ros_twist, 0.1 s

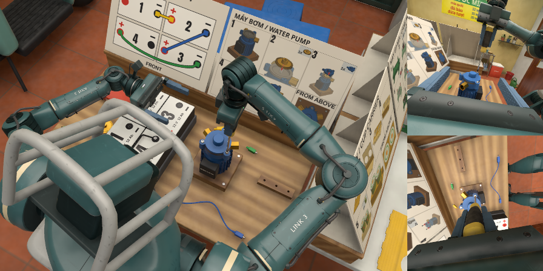R 437 -61 314, 1 -1 -100, -100 -3 -1, 29. L 466 128 244, 0 -100 0, -100 0 0, 110. Base. Camera -98 -231 1163, 48 22 -85, 47 -88 3

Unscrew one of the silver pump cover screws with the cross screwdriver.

right_twist: {linear: {x: 0.006, y: -0.008, z: 0.005}, angular: {x: 0.02, y: 0.02, z: 1.01}}
right_gripper: {position: 0.000}
left_twist: {linear: {x: 0.000, y: 0.000, z: 0.000}, angular: {x: 0.00, y: 0.00, z: 0.00}}
left_gripper: {position: 0.110}
cmd_vel: {linear: {x: 0.000, y: 0.000}, angular: {z: 0.00}}
